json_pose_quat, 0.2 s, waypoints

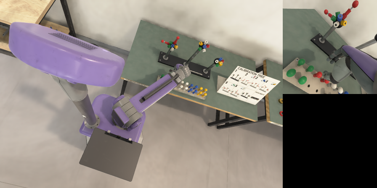R 575 -261 874, -4 -7 -100, 100 8 -4, 33, tips 15 23 122, 24 71 123, 6 71 123, -8 32 78, -18 32 70. Base. Camera -166 27 1960, 38 -7 -92, 31 -93 20
{"arm": {"position": [0.575, -0.261, 0.874], "rotation": [0.011, 0.675, 0.736, -0.038], "gripper": 0.033, "thumb": [0.015, 0.023, 0.122], "index": [0.024, 0.071, 0.123], "middle": [0.006, 0.071, 0.123], "ring": [-0.008, 0.032, 0.078], "little": [-0.018, 0.032, 0.070]}, "base": [0.000, 0.000, 0.000]}

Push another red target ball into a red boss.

{"arm": {"position": [0.562, -0.276, 0.845], "rotation": [0.008, 0.677, 0.735, -0.031], "gripper": 0.034, "thumb": [0.015, 0.024, 0.122], "middle": [0.006, 0.072, 0.123], "little": [-0.018, 0.032, 0.071]}}
